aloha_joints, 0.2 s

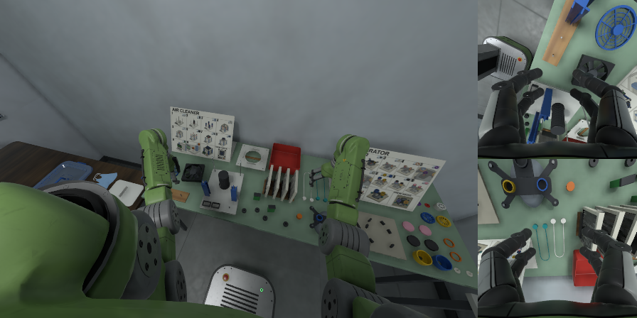R joints 6 14 40 55 125 141 29, 578 -246 210, 0 0 -100, 0 100 0, 78, tips 18 -47 146, 18 47 147, -18 47 147, -18 -47 147. L joints 35 -14 78 35 136 125 -53, 438 445 189, 0 -1 -100, 90 44 -1, 46, tips 18 31 147, 18 -31 146, -18 -31 147, -18 31 147. Torso joints 839. Base. Head 16 52. Camera 106 21 879, 60 17 -79, 27 -96 0
[0.611, -0.236, 1.369, 0.616, 2.380, 2.190, -0.926, 0.37, 0.018, 0.031, 0.147, 0.018, -0.031, 0.146, -0.018, -0.031, 0.147, -0.018, 0.031, 0.147, 0.099, 0.249, 0.698, 0.967, 2.182, 2.469, 0.512, 0.62, 0.018, -0.047, 0.146, 0.018, 0.047, 0.147, -0.018, 0.047, 0.147, -0.018, -0.047, 0.147, 0.839, 0.000, 0.000, 0.000, 0.277, 0.901]

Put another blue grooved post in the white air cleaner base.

[0.717, -0.112, 1.300, 0.518, 2.422, 2.109, -1.209, 0.37, 0.018, 0.032, 0.147, 0.018, -0.031, 0.146, -0.018, -0.031, 0.147, -0.018, 0.031, 0.147, 0.099, 0.249, 0.699, 0.967, 2.181, 2.469, 0.511, 0.62, 0.018, -0.047, 0.146, 0.018, 0.047, 0.146, -0.018, 0.047, 0.146, -0.018, -0.047, 0.146, 0.839, 0.000, 0.000, 0.000, 0.275, 0.901]
